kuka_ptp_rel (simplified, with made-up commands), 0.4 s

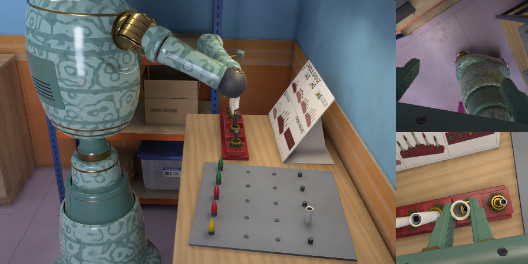R joints 49 57 -56 127 88 -135 -28, 428 -331 225, 34 -37 -87, -73 -68 0, 21. L joints 83 59 -91 119 110 -100 91, 398 262 211, 0 0 -100, 0 -100 0, 110. Torso joints 379. Base. Camera -768 -1257 849, 65 60 -47, 69 -72 1

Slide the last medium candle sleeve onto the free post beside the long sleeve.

R: PTP_REL {A1 -0.69, A2 0.07, A3 0.04, A4 -0.17, A5 -1.20, A6 0.92, A7 -0.68}
R: GRIP(14.9)
